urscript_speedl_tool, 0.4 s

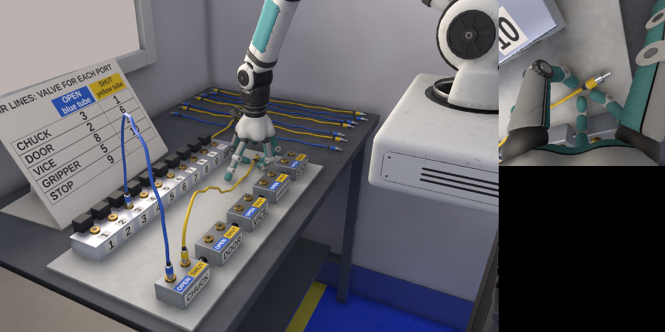R 11 575 1074, 0 100 0, 95 0 -31, 27, tips 0 -22 132, 113 -37 129, 13 18 132, -13 17 133, -113 -37 129. Base. Camera 1442, 0 47 88, 100 1 0

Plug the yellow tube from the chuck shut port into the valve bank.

speedl(in_tool([0.001, 0.001, 0.005, 0.00, 0.00, 0.00]), a=5)
rq_move(221)
set_thumb([0.000, 0.012, 0.001])
set_index([0.000, 0.000, 0.000])
set_middle([-0.006, -0.011, 0.000])
set_ring([0.008, -0.008, -0.001])
set_little([0.000, 0.000, 0.000])
set_base([0.000, 0.000, 0.000])
